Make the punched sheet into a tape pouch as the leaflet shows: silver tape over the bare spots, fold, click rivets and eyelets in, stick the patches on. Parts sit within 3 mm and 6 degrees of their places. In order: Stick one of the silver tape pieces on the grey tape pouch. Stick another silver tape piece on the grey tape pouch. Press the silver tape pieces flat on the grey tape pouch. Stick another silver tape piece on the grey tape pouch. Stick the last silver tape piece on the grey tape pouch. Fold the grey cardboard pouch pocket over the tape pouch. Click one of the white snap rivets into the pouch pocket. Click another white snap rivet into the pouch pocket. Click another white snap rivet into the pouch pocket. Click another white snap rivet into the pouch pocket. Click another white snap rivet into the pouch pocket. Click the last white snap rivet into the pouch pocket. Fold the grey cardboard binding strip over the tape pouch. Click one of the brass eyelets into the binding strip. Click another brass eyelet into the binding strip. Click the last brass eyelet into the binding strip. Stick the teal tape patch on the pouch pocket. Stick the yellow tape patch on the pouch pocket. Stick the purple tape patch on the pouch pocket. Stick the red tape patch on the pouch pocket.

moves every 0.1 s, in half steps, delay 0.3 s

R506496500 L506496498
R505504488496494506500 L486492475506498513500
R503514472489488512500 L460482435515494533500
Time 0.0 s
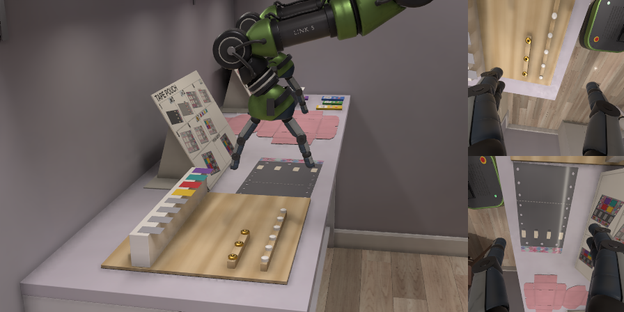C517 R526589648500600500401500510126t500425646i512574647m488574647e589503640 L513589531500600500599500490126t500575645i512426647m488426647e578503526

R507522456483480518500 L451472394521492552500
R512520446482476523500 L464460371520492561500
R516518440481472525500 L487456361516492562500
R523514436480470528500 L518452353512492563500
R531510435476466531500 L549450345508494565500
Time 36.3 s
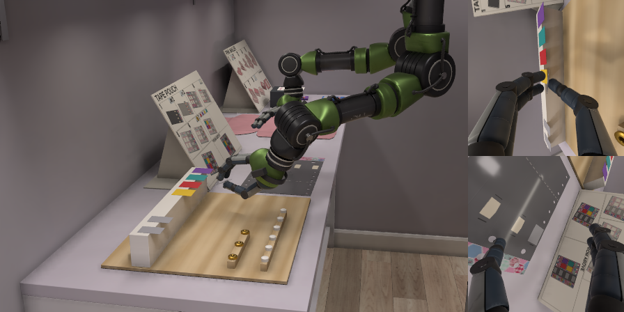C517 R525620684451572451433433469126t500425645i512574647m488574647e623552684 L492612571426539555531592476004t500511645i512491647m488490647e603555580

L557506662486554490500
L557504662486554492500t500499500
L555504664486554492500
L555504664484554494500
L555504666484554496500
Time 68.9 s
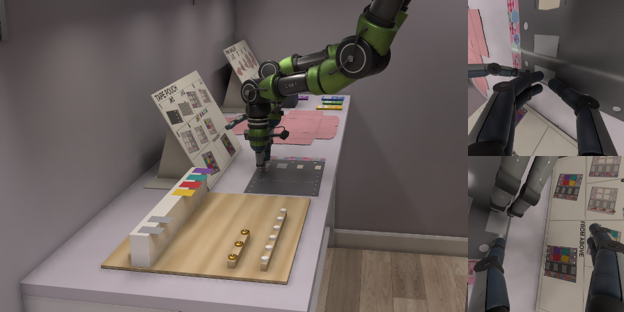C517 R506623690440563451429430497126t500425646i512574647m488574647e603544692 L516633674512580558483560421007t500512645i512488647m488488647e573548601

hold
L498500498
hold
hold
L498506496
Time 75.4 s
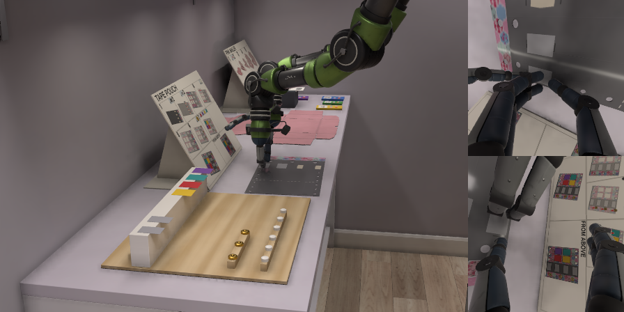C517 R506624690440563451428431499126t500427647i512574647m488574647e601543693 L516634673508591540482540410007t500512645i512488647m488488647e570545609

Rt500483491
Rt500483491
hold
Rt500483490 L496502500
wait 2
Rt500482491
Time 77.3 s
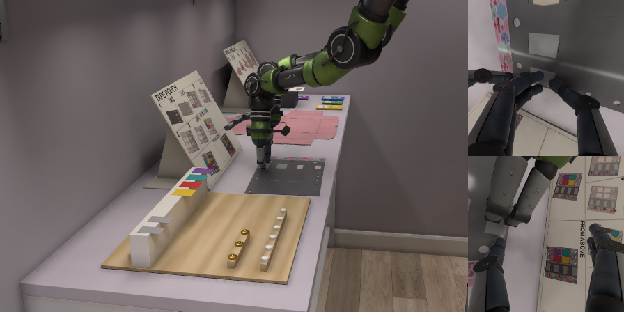C517 R505624690440563451428431499126t500425646i512574647m488574647e601543693 L517635675508592539482540410008t500514646i512488647m488488647e569544611

Lt500492499
hold
L501510518t500489498
Lt500487497
Lt500485496
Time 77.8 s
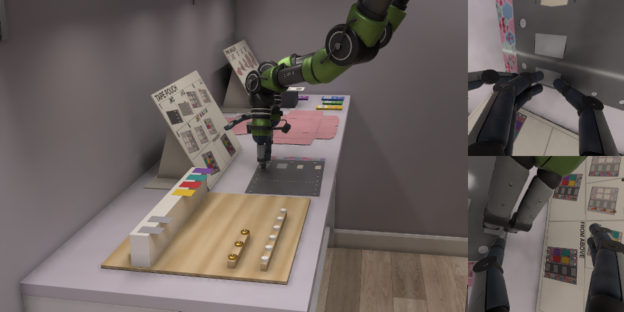C517 R505623689440563451428431498126t500425646i512574647m488574647e601543693 L517634678507592538482539410015t500521647i512488647m488488647e568542613

Lt500484496
Rt500483490 Lt500483495
Lt500481494
Lt500480494
Lt500479493
L503506522t500479493
L503506524t500479492
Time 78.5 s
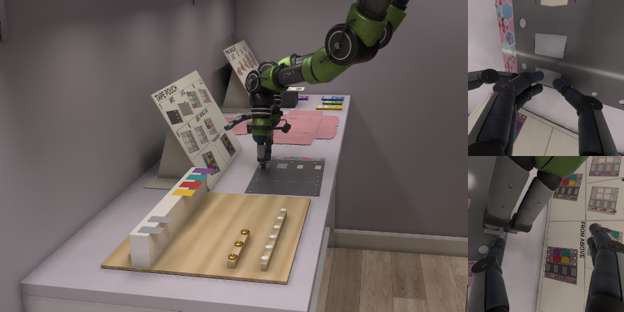C517 R505624689440563451428431498126t500425645i512574647m488574647e601543693 L517634678507592537482538409014t500519647i512488647m488488647e568542614

L503504526t500483494
L500502512t500506502
Lt500512505
Lt500512504
Lt500507502
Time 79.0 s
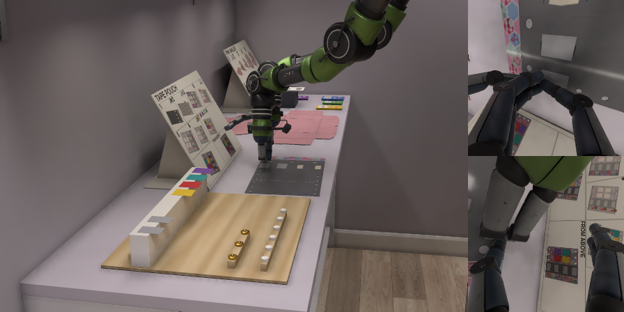C517 R505624690440563451428431499126t500426645i512574647m488574647e601543693 L518635681508592539481540410000t500498640i512488647m488488647e567541615

Rt500481490 L498502500
hold
hold
R508534486 L496496492
R508532486 L495492482
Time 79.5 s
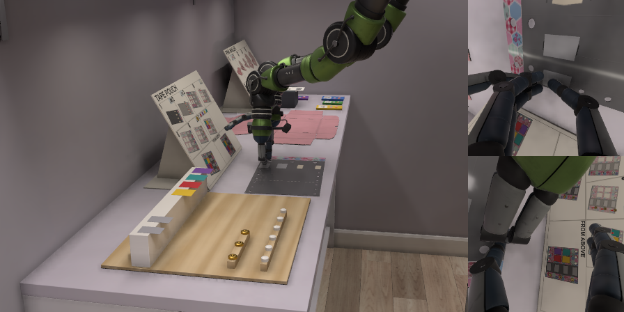C517 R505624690440563450428431499126t500426645i512574647m488574647e601543693 L518635681508591540482541410006t500512645i512488647m488488647e567541616

R508530486 L493492468
L491496460
Rt500483491 L491500460
L493506468
L497510480
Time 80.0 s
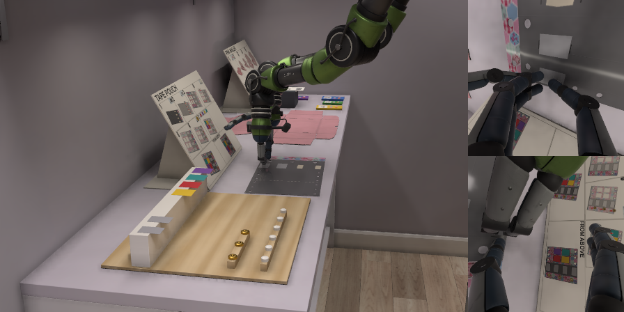C517 R505623690440563450428430499126t500424645i512574647m488574647e601543693 L517633678508591540482540410007t500512645i512488647m488488647e569543613

Rt500484492 L496510492
L498510500
L498510504
Rt500485491 L500508508
L502506510
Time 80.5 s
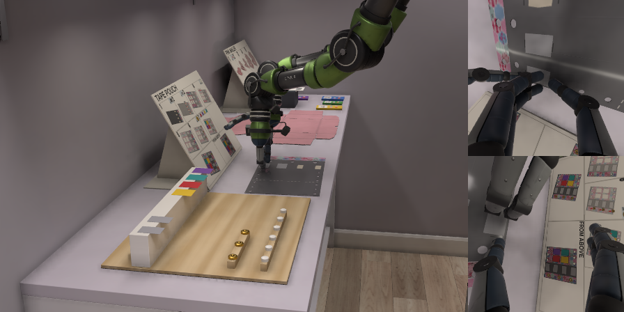C517 R505623690440562451429430499126t500424646i512574647m488574647e601543692 L516634673508591540482541410007t500512645i512488647m488488647e570545608

L502504512
L504504512
L502502514t500501501
L502502514t500502501
Rt500485492
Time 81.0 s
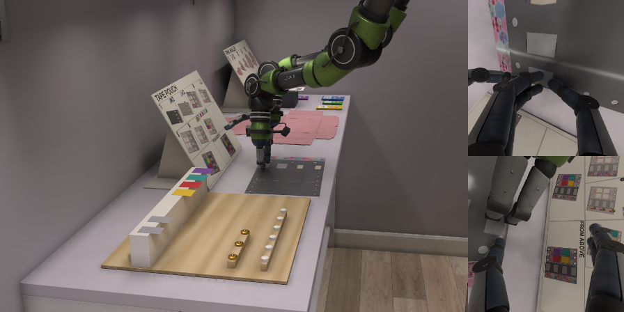C517 R505623690440562451428430499126t500425645i512574647m488574647e602543692 L516635675508591540482540410006t500511645i512488647m488488647e569544610

hold
hold
Lt500498500
hold
hold
L500504506t500497500
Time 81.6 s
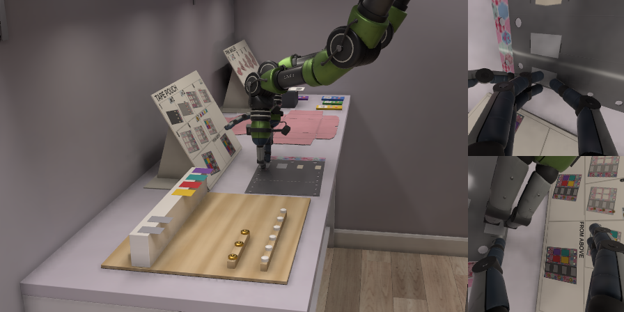C517 R505623690440563451429430499126t500424645i512574647m488574647e602543692 L517635676508592539482540410009t500514646i512488647m488488647e569543611

L502502508
L502498508t500496500
Rt500486492 L502498508
L500496508
Lt500493498
L500496506
Lt500492497
L500498506t500491497
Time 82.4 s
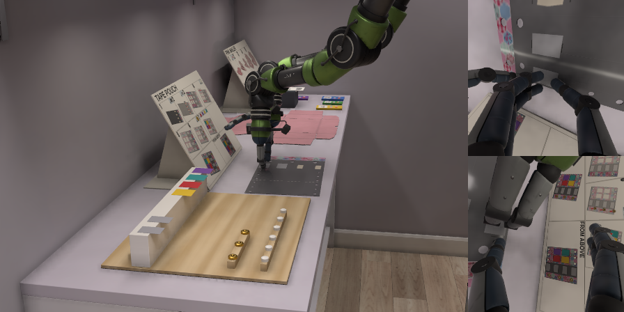C517 R505623690440563451428430499126t500425645i512574647m488574647e602543692 L517634676508592539482540410011t500516647i512488647m488488647e569544611

Rt500485493 Lt500491496
Lt500490496
Lt500490496
Lt500490496
Lt500490496
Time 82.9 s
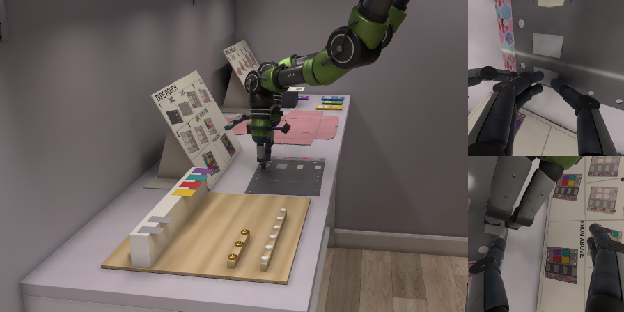C517 R505623690440563451428430499126t500425645i512574647m488574647e602543692 L517634676508592539482540410010t500516647i512488647m488488647e569544611

Lt500490496
Rt500486492 Lt500490496
L500498508t500490496
L502496510
L502494512t500490496
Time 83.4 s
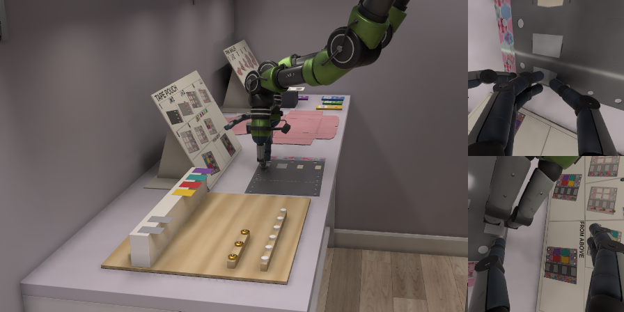C517 R505623690440563451428430499126t500424646i512574647m488574647e602543692 L517634676508592539482540410008t500514646i512488647m488488647e569544611

L502494512t500489496
L502494514
L502494514
hold
Lt500487495
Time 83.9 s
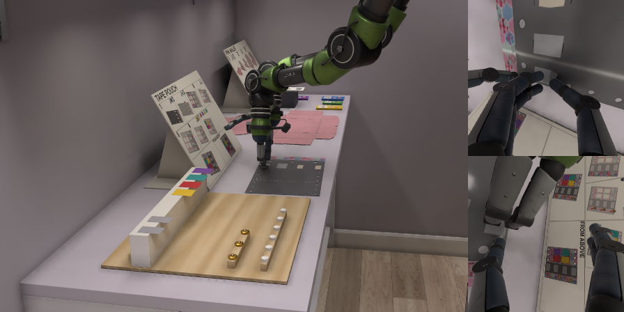C517 R505623690440563451428430499126t500425645i512574647m488574647e602543692 L517633676508592539482539410008t500514646i512488647m488488647e569544611

Rt500486492
L500502506
hold
hold
Lt500500501
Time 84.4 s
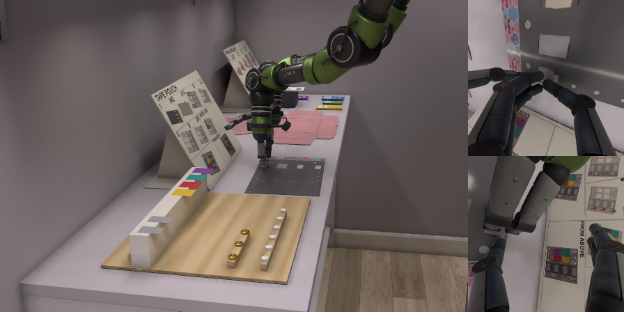C517 R505624690440563450428430499126t500426646i512574647m488574647e602543692 L517632678508592539482540410000t500503642i512488647m488488647e569543612

Lt500505502
Lt500507503
Lt500508503
Rt500484493 Lt500507503
Lt500506502
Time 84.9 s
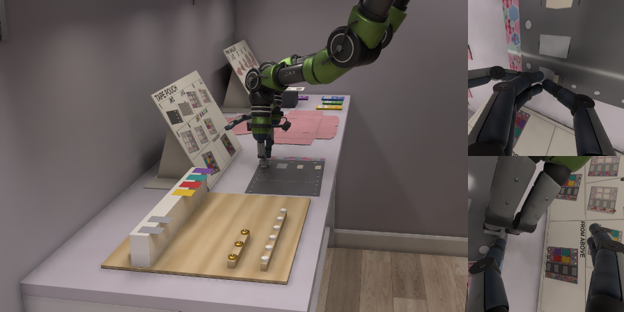C517 R505624690440562450428430499126t500426645i512574647m488574647e602543692 L517632678508591540482540410000t500504642i512488647m488488647e569543612

L498498502t500506502
L500494506t500504501
Rt500485491 L500490510t500501500
L502490510t500499500
L500492508
